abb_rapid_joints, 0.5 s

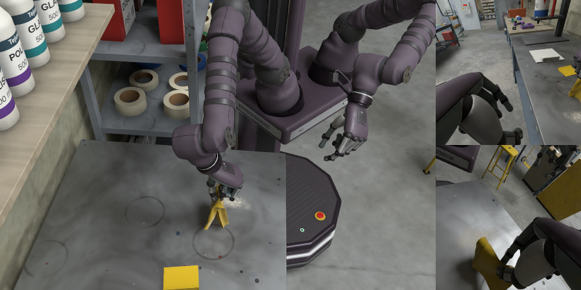R joints 84 11 35 93 5 74 -117, 295 -607 1008, -8 -16 -98, 43 88 -18, 0, tips 15 31 141, 15 46 142, 7 37 68, -9 35 59, -22 35 54. L joints -12 47 47 96 118 -30 -115, 400 -317 1080, -27 -42 -87, -85 53 0, 17, tips 15 -18 139, 15 -66 141, 7 -35 80, -9 -32 70, -22 -32 63. Torso joints 542. Camera 886 -1092 1968, -55 45 -71, 63 77 0
T_ROB_R: MoveAbsJ [83.7,11.4,34.8,92.7,5.3,73.6,-117.0], vmax, fine, tool0;
T_ROB_R: g_MoveTo 0.0;
T_ROB_R: Set_thumb [15.2,31.1,141.0];
T_ROB_R: Set_index [15.3,46.3,142.2];
T_ROB_R: Set_middle [6.6,37.2,67.5];
T_ROB_R: Set_ring [-8.8,35.0,59.2];
T_ROB_R: Set_little [-22.4,34.7,53.9];
T_ROB_L: MoveAbsJ [-12.3,47.3,46.6,95.6,118.4,-29.9,-115.4], vmax, fine, tool0;
T_ROB_L: g_MoveTo 17.1;
T_ROB_L: Set_thumb [14.9,-18.1,139.4];
T_ROB_L: Set_index [15.0,-65.7,140.8];
T_ROB_L: Set_middle [6.6,-34.7,79.6];
T_ROB_L: Set_ring [-8.8,-32.5,70.0];
T_ROB_L: Set_little [-22.5,-31.8,62.5];
Set_torso [541.9];

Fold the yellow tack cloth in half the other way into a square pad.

T_ROB_R: MoveAbsJ [83.4,11.1,34.7,93.0,4.6,73.1,-116.5], vmax, fine, tool0;
T_ROB_R: Set_thumb [16.0,43.4,137.9];
T_ROB_R: Set_index [16.5,36.6,137.9];
T_ROB_R: Set_middle [6.6,37.1,67.3];
T_ROB_R: Set_ring [-8.8,35.1,59.1];
T_ROB_R: Set_little [-22.4,33.9,54.4];
T_ROB_L: g_MoveTo 17.0;
T_ROB_L: Set_thumb [15.0,-18.2,139.4];
T_ROB_L: Set_index [15.4,-65.8,140.4];
T_ROB_L: Set_middle [6.6,-34.4,79.2];
T_ROB_L: Set_ring [-8.8,-32.6,69.6];
T_ROB_L: Set_little [-22.5,-32.1,62.1];
